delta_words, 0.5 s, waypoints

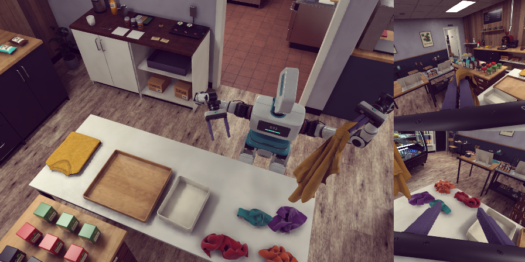R 137 1286 1019, 20 47 -86, -97 0 -23, 89. L 675 939 783, -83 14 -54, -55 0 84, 4. Base. Camera 1721, 0 77 64, 100 1 0

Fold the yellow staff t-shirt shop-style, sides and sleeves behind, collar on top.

R right 0 L right 0 tipaway 0 close 4 B500500500
